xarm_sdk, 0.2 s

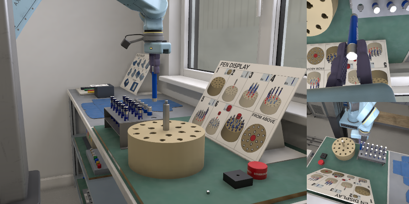R 267 -506 263, 0 -1 -100, 99 14 0, 15. Camera -627 -163 350, 92 -35 -20, -36 -93 0
arm.set_servo_cartesian([267.5, -505.6, 263.1, 179.9, 0.4, 98.2])
arm.set_gripper_position(177)

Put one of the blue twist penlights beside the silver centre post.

arm.set_servo_cartesian([250.5, -502.3, 265.1, 179.9, 0.4, 107.2])
arm.set_gripper_position(121)
